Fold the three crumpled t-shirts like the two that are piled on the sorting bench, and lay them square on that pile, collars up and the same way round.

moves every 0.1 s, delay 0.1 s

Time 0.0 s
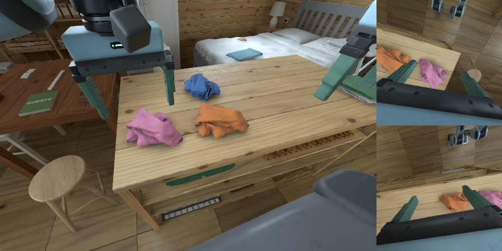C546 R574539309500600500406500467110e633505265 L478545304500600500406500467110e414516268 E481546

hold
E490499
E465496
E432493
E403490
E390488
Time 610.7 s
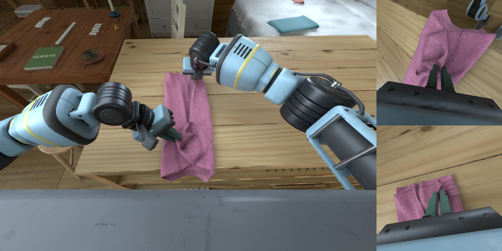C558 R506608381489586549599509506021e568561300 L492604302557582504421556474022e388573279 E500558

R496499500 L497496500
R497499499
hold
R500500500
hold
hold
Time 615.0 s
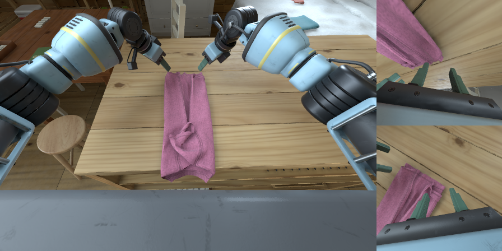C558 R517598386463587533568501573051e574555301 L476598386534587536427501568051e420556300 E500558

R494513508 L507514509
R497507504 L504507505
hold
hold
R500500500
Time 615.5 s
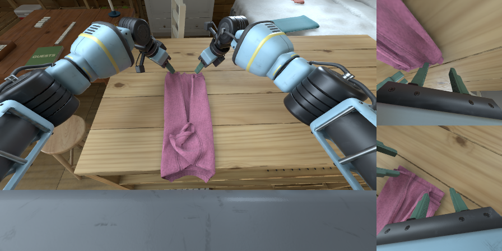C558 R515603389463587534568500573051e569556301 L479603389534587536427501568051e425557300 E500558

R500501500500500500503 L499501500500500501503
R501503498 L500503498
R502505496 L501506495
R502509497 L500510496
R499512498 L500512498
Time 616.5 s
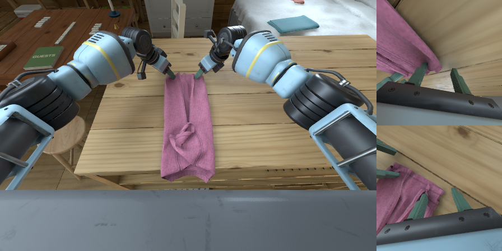C558 R515609388463587534568500573059e570559300 L479610388534587536427500568059e424559300 E500558

hold
hold
R500500500500500500503
R500500500500500500503
R500500500500500500497
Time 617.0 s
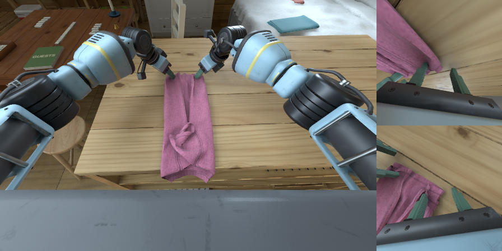C558 R515609388463587534568500573062e570559300 L479610388534587536427500568056e424559300 E500558

hold
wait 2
R500502501 L500501501
R499503501 L501502501
R498503501 L502503501
R499503501500500500493 L501503501500500500493
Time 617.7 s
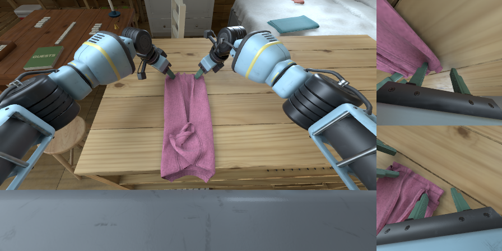C558 R515610388463587534568500573056e569559300 L479610388534587536427501568056e425559300 E500558

R499503500 L502503500
R498502499500500500489 L502503499500500501491
R498502498 L502502498
R498503498500500499493 L502503498500500501493
R497502498 L503503498
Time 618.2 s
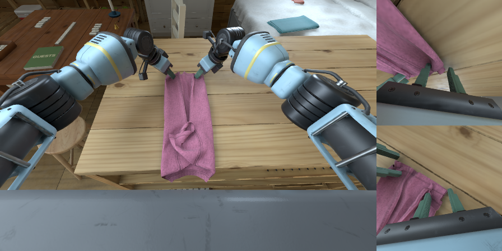C558 R514610388463587533568501573036e569560300 L480610387534587536427500568036e425560300 E500558

R498502498500500500490 L502503498500500500490
R497503498500500500490 L503504498500500500490
R498503498500500500494 L502504498500500500494
R497504498 L503504498
R498504498500500499492 L502504498500500501493
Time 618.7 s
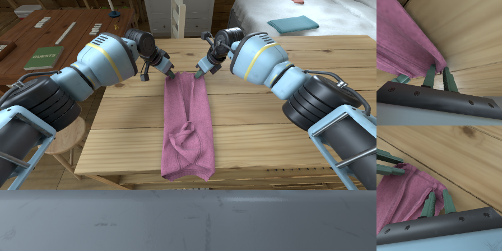C558 R513610386463586534568501574019e570560300 L482610386535586536427500568019e424560300 E500558

R497504497 L503504497
R498504498500501500496 L502504498500500501496
R497504497 L503505498
R498504498500500499495 L503505498
R497504498 L503504497499500500500
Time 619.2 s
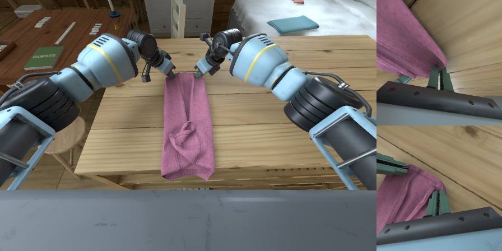C558 R511610385463586534568500573003e571561300 L483610385534587537427499568007e424561300 E500558

R497504497 L503505497
R498505498499500500500 L502505498499500500495
hold
hold
hold
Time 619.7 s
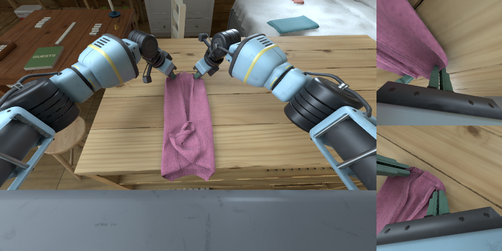C558 R510610384463586534568500573003e571561300 L484610384534586537427500568005e423561300 E500558

hold
R501501499 L501501498
R501496497500499499500 L500496496500501501500
R502490495500497499500 L499489495500502501500
R502484494500497499500 L498482494500503500500
R502478491501496499500 L498477490500503500500
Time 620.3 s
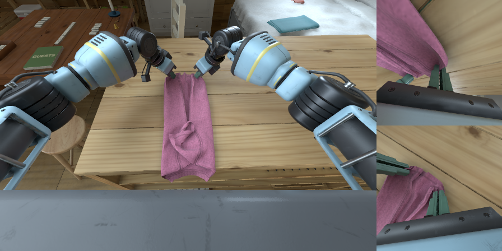C558 R511606382463587533566499575003e574559300 L484606382535587536429499570004e421559299 E500558

R503474487501495499500 L498476487500504501500
R503473482501494499500 L498474484500505501500
R503473479501493499500 L499473481500507501500
R503475477500492499500 L500474478501507501500e483487497
R503476477500491499500 L500475476501508502500
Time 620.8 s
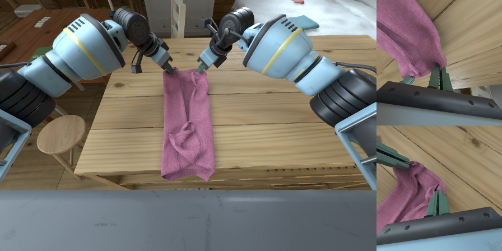C558 R512592372461587531556496582003e585555299 L483592373536587533436497577004e412554298 E500558

R502478475501490498500 L500476474500508502500
R501480473501489498500 L500479472500509501500
R501482472501489498500 L500481471500509501500
R501484472501490498500 L500484472500509502500
R500488475501491499500 L500489476500508502500
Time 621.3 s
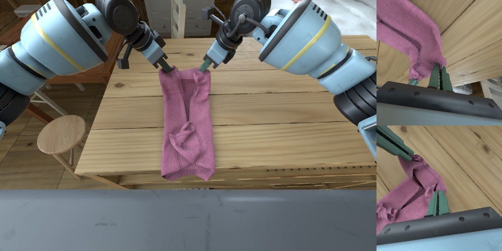C558 R513582358459588525540492591003e594552296 L483581358539588528449495586004e403550295 E500558

R500491480501493499500 L500492480500507501500
R500494485501495499500 L500494485500505501500
R500495489500496499500 L501495489500503501500
R500498494 L501498494
R500500498500499500500 L500500498500501500500
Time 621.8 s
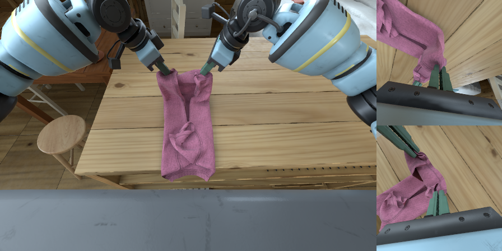C558 R513578351458588523531491594003e597551295 L483578351539588526456493590004e400549294 E500558

hold
L500500501
hold
hold
hold
R501498496500498500500 L500498496500501500500
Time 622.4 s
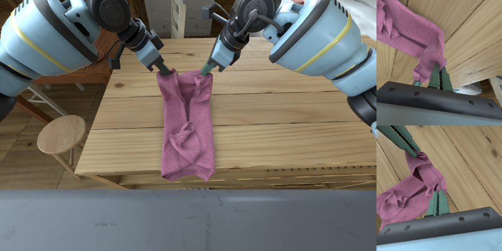C558 R513579350458588523531491595003e597551295 L483578351539588525457494590004e401549294 E500558

R501496492500497499500 L501497491500503500500e495496498
R501493487501495499500 L501496486501505501500
R501491482501493499500 L502495482501506501500
R502491476501491498500 L501494476500508501500
R502492472502489498500 L500495471500509502500
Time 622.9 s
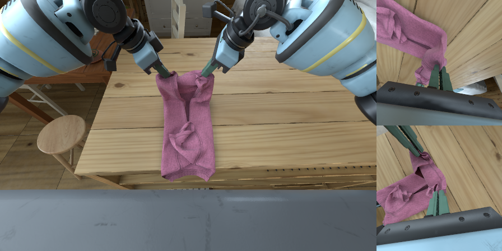C558 R514575342457588520521488597003e600549294 L484576342541589523465492593004e397548292 E500558

R501495467502487498500 L499497466501511502500
R502498464502487498500 L500500462501512502500
R502501463501486498500 L500502461500512502500
R503503463501486497500 L501503462500512502500e491498494
R502505464502486497500 L501504463500512502500
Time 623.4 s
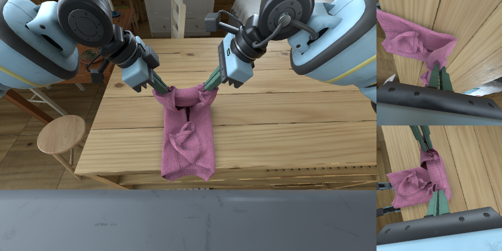C558 R515574323457589513496484599003e607550290 L484576323541590516486489598004e392548289 E500558

R502505465502487498500 L501504463501512503500
R501508465501487498500 L501508463501511503500
R501511465501487497500 L502511464500511502500
R501516466502487497500e507504495 L503514465500511502500
R502518468502488498500 L503516467501511502500
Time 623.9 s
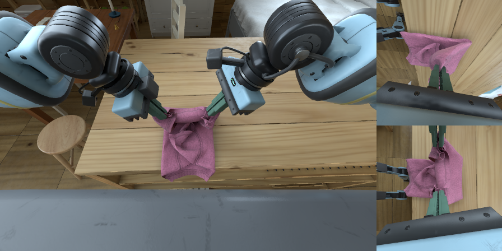C558 R516579305459591506471481594003e611552287 L485581303540591509507488599004e389550287 E500558

R503519469501489498500 L503519469501510501500
R502520469501489498500 L502522470500509501500
R501523472501490498500 L502524472500509502500
R500526475501490498500 L502526474500508502500
R500527479501492499500 L501527480501507501500e500512497
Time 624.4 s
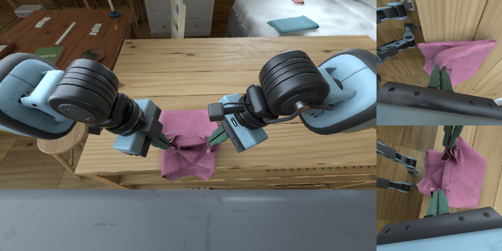C558 R516591289462592501453480586002e613558285 L486593287538592503524487596004e389557286 E500558

R499526483501494499500 L500527484501505501500
R499523487501496499500 L500524488500504501500
R499520490501497500500 L500520491500503500500
R500516493500497500500 L499516493500502500500
R500512495 L499511496
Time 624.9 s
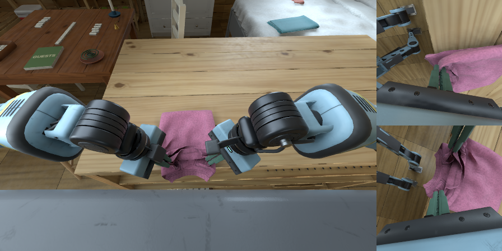C558 R516603282462593499446479581002e613565282 L486605281538593501530486594004e389563283 E500558

R500506498 L499505498500501500500
hold
L500500500
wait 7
R500501501
R500501502 L500500502 B498500500
